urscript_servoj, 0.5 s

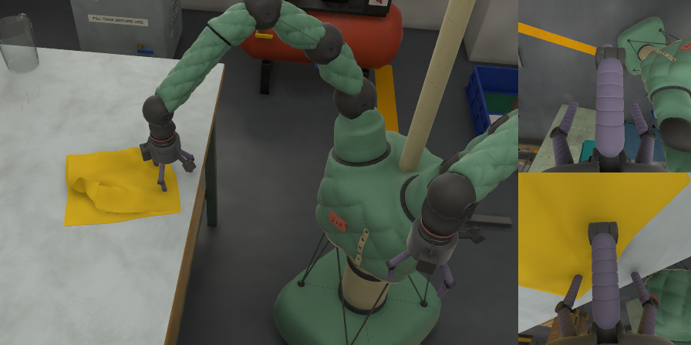R joints 21 22 14 89 -24 52 44, 502 -392 822, -5 2 -100, -77 -64 2, 101. L joints 3 -2 -9 119 -21 72 4, 369 303 1045, 0 0 -100, 0 -100 0, 102. Torso joints 96. Camera 1048 569 2027, -46 -50 -73, -77 64 4
servoj([0.3605, 0.3846, 0.2515, 1.5590, -0.4156, 0.9129, 0.7746]) # right
rq_move(2) # right
servoj([0.0482, -0.0274, -0.1620, 2.0725, -0.3687, 1.2613, 0.0661]) # left
rq_move(0) # left
set_torso([0.096])

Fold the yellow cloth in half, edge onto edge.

servoj([0.3762, 0.4765, 0.2045, 1.4542, -0.4360, 0.9670, 0.3131]) # right
servoj([0.0473, -0.0271, -0.1622, 2.0719, -0.3689, 1.2625, 0.0668]) # left
